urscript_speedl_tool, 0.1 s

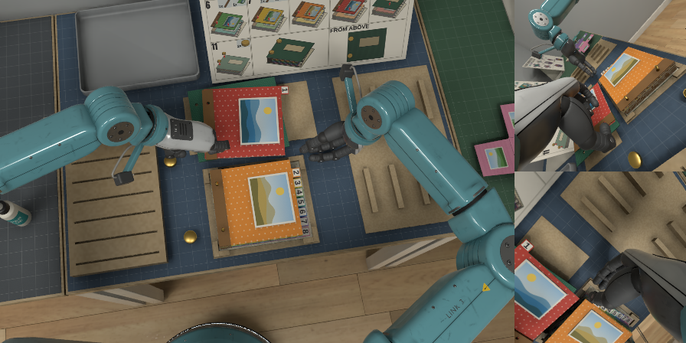R 105 927 331, -80 59 -11, 59 81 7, 15, tips 15 31 124, 21 62 125, 4 62 125. L -110 891 312, -1 100 7, -99 0 -11, 23, tips 16 -20 106, 16 -74 107, 6 -44 74. Base. Camera 979, 0 95 30, 100 0 0

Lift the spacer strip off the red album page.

speedl(in_tool([0.138, 0.003, 0.009, 0.12, 0.03, 0.02]), a=5) # right
rq_move(215) # right
set_thumb([0.000, 0.000, 0.000]) # right
set_index([0.000, 0.000, 0.000]) # right
set_middle([0.000, 0.000, 0.000]) # right
speedl(in_tool([-0.091, -0.040, 0.021, 0.00, 0.00, 0.00]), a=5) # left
rq_move(193) # left
set_thumb([0.000, 0.000, 0.000]) # left
set_index([0.000, 0.000, 0.000]) # left
set_middle([0.000, 0.000, 0.000]) # left
set_base([0.000, 0.000, 0.00])
